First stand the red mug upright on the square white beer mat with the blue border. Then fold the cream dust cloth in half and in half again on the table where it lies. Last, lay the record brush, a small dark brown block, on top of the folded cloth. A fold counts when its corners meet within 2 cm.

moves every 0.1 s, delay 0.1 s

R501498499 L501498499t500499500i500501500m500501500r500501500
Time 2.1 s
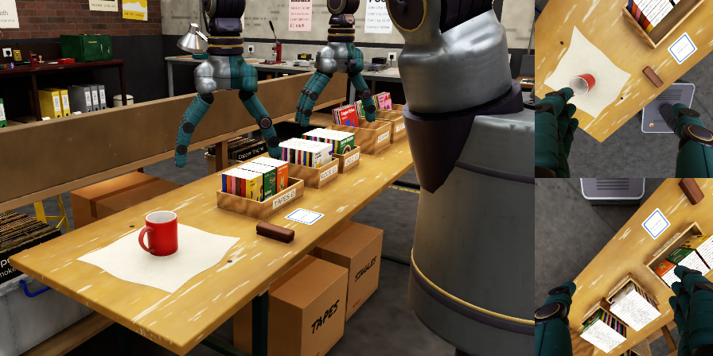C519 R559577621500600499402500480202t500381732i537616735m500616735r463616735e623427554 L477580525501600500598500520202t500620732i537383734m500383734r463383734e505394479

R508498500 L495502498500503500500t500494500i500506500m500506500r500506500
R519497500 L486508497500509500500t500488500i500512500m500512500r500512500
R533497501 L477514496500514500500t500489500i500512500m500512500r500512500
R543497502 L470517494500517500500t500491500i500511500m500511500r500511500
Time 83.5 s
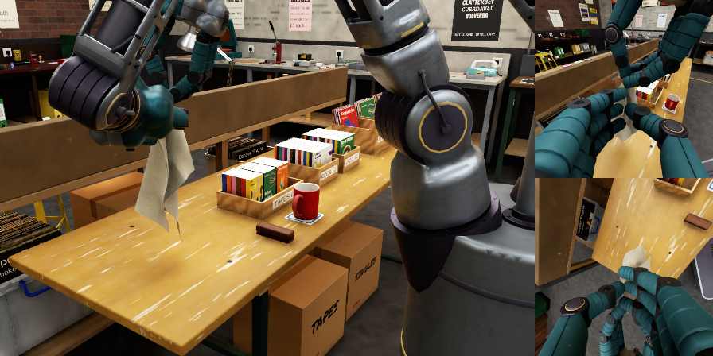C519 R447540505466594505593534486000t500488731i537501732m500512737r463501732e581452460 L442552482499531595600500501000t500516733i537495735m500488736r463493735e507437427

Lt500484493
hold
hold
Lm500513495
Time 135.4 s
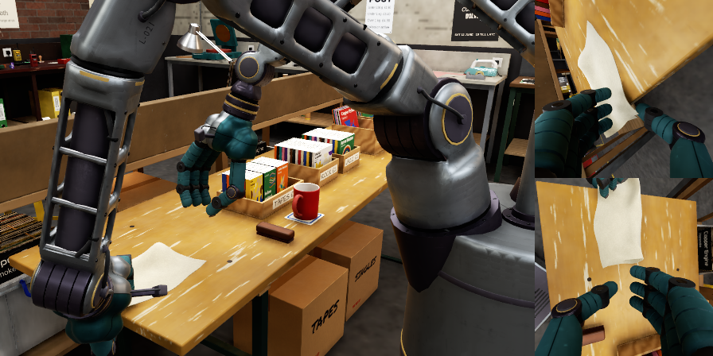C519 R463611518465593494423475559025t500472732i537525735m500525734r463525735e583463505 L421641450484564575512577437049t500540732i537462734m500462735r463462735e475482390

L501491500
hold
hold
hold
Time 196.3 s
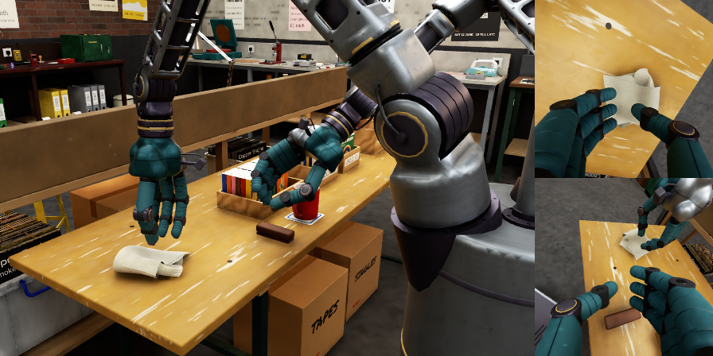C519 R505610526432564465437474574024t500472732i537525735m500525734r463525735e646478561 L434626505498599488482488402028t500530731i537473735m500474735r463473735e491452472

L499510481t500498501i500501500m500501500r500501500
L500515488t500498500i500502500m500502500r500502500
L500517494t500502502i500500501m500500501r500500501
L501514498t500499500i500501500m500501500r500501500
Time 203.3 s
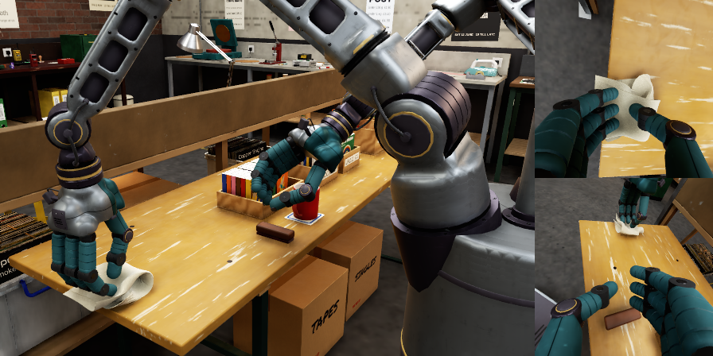C519 R504610526432564465437474574024t500472732i537525735m500525734r463525735e646478561 L412635471505599511543488589020t500526731i537477735m500477735r463477734e479464471

L493468490504503497500t500502501i500499500m500498500r500498500
L484471482508506495500
L480477477511508493500t500501500
L478483474512508493500
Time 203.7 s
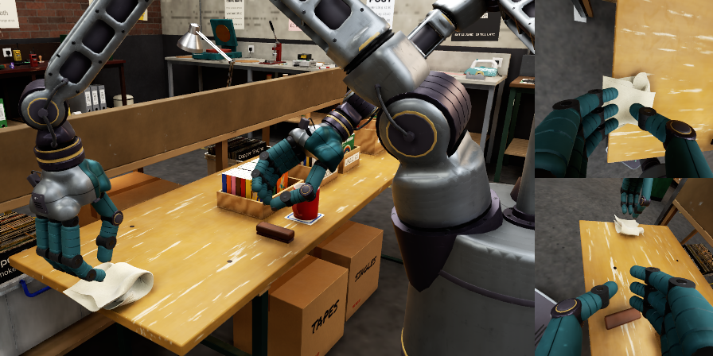C519 R505610526432564465438474574024t500472732i537525735m500525734r463525735e646478561 L408623466510598518547480586023t500527732i537476735m500476735r463476734e481460465

L481487478511507494500
L489491487507504496500
hold
R502498500
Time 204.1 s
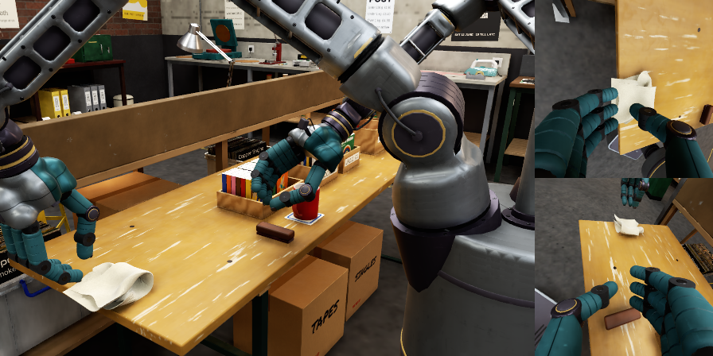C519 R505610526432565465438474574024t500472732i537525735m500525734r463525735e646478561 L401618459520594528552466578023t500527732i537476735m500475735r463475734e472469457

hold
L500500499501500500500t500503500i500497500m500497500r500497500
L497509498506500496500t500509500i500491500m500492500r500492500
L494519497512500492500t500512500i500488500m500488500r500488500
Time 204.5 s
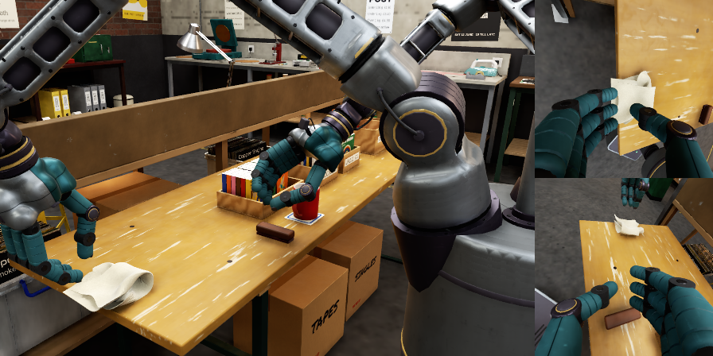C519 R505610526432564465437474573024t500472732i537525735m500525734r463525735e646478561 L401619459520593529552464578026t500528732i537474735m500474735r463474734e471469456

R500499498 L492527495516500490500r500491500
L492528495517499490500
L496528496517499490500
R502498500 L499528497517499491500
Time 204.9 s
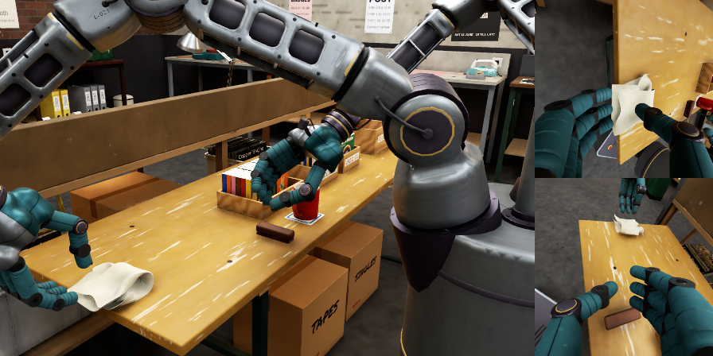C519 R504610526432565465438474574024t500472732i537525735m500525734r463525735e646478561 L398629459533582547545442568047t500539732i537463735m500463735r463464734e458490448

L502528499513499494500
L503525501507498497500
L507515508
L509506512501499501500
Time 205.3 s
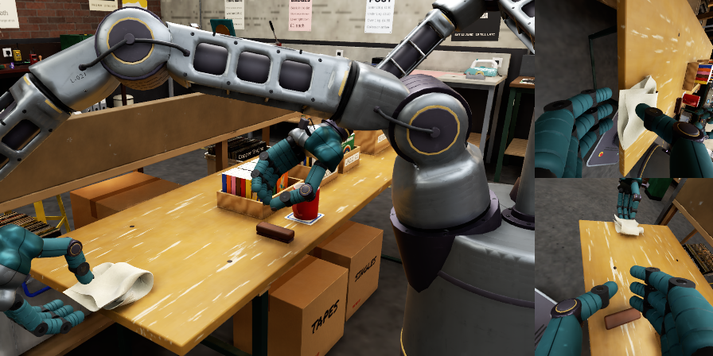C519 R505610526432564465438474574024t500472732i537525735m500525734r463525735e647478561 L398641459540571558539429559048t500539732i537463735m500463735r463463734e450513439

L510498514
L509493511
R501498499 L506487507
L504483503
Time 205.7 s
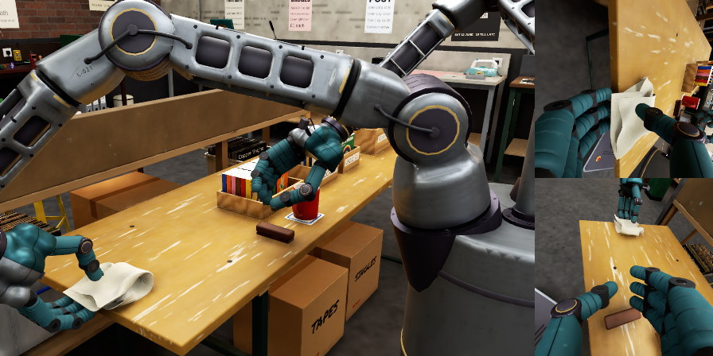C519 R505610526432564465437474573024t500472732i537525735m500525734r463525735e646478561 L402640465539571559539429559048t500539732i537463735m500463735r463463734e451509441

L502481500
L502481500
L503483503
L505485506
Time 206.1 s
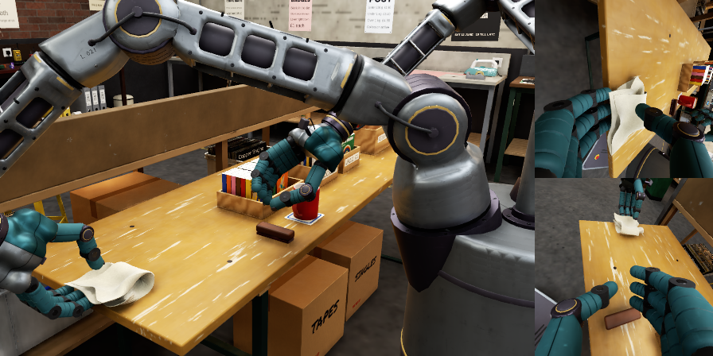C519 R505610526432564465437474574024t500472732i537525735m500525734r463525735e646478561 L403633465539571559539430559048t500539732i537463735m500463735r463463735e453503442

L507490510
L508493511
L507497507
L503497502
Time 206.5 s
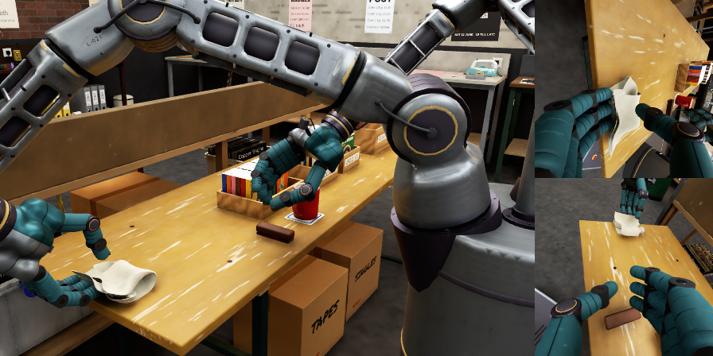C519 R505610526432564465437474574024t500472732i537525735m500525734r463525735e646478561 L405630470539571559539430559048t500539732i537463735m500463735r463463734e454498444

hold
hold
hold
L500495497
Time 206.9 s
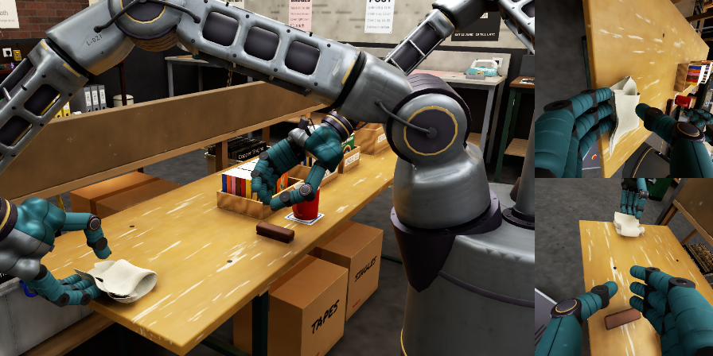C519 R505610526432564465437474574024t500472732i537525735m500525734r463525735e646478561 L405630470539571559539429559048t500539732i537463735m500463735r463463735e455498444

L499492495
L498491493
L497492494
L497493494
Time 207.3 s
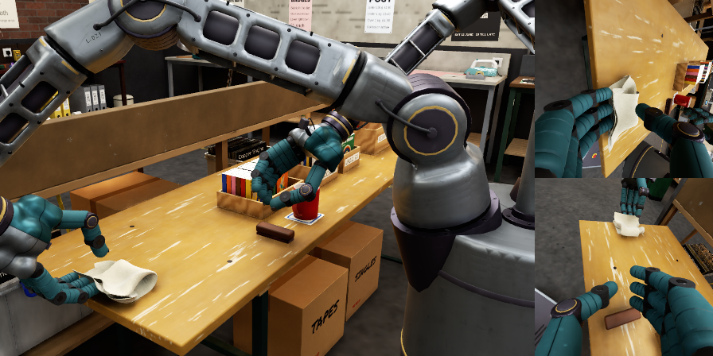C519 R505610526432564465437474574024t500472732i537525735m500525734r463525735e646478561 L404628468539571559539430559048t500539732i537463735m500463735r463463735e455497444

L498494495
L499496496
hold
hold
